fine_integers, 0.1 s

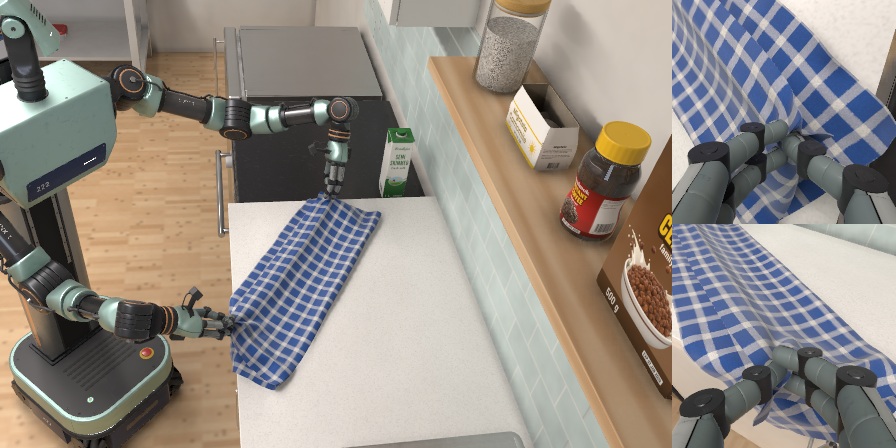R 673 -17 984, 35 79 -50, 94 -30 18, 0, tips 0 -6 145, 12 0 145, -12 5 147. L 573 503 981, 22 -45 -87, -74 50 -44, 0, tips 0 7 146, 12 -5 147, -12 -4 148. Camera 1348 -702 2194, -38 62 -68, 80 59 9
67274,-1692,98388,-18517,-15123,-12256,0,0,-631,14548,1152,-24,14457,-1152,534,14686,57320,50340,98099,13403,-27230,8055,0,0,739,14641,1151,-470,14725,-1151,-356,14790

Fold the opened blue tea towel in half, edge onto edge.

65717,-2026,97076,-18270,-15321,-12120,0,0,1126,13563,1151,-917,13944,-1151,-960,13973,55873,50062,96853,13289,-27037,8063,0,0,-2606,12382,1152,2135,13198,-1152,2423,13130
